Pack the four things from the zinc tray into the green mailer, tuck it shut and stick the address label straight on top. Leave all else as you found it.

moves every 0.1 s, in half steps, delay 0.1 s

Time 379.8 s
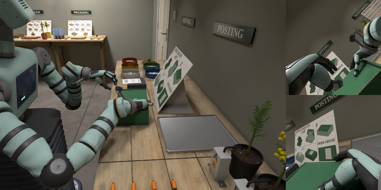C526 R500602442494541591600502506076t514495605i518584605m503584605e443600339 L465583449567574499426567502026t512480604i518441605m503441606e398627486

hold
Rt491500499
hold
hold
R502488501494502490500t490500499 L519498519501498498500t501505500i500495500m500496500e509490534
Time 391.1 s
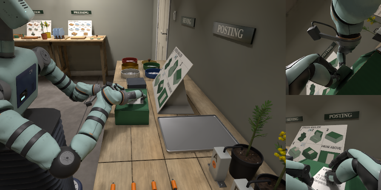C526 R497599449518564575595469503012t515527604i517552606m504552605e444602348 L479597448581559505441581500000t513467604i518459605m503458605e397623505

R503508504 L498496499t500499500i500499500m500501500
R503510504t491494501 L495496497t500501500m500499500
L492496498t501501500i500498501m500498500
Rt490494501 L488498498t501501499i500496501m500497500
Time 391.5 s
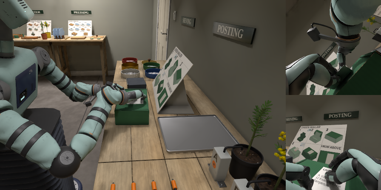C526 R497599449518563575595470502012t514527604i517552606m503552605e444602348 L478597447581559505441581500000t511470604i518460605m503458605e397623505

L482498499t501501499i500495501m500496500
R501510503498502499500 L477494501t501505499i500488501m500491500
Rt489493500 L470492500t501506499i500488501
Rt488494500 L467490498t501506499i500489500
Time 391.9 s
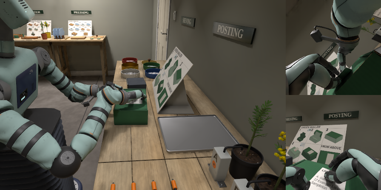C526 R497599449519563575595470502012t515527605i517552606m503552605e444602348 L475597448581559505441581500010t512475604i518453606m503451605e395624505

L464486499i500496499e489506499
Rt486496499 L461478497t502507500i500495500m500495501e490506497
Rt485497499 L459474496t501507500i500497500e490508490
Rt484498499 L470480497e493506492
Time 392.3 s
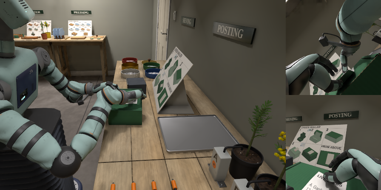C526 R497599449518563575595470502016t516523605i517552606m503552605e444603349 L469595448581559505441581500024t513482604i518445606m503446605e392625505

Rt484500499 Lm500499500
Rt484500498 Lt501500500
Rt484500498 Lt500499500
Rt484499498 Lt500498500
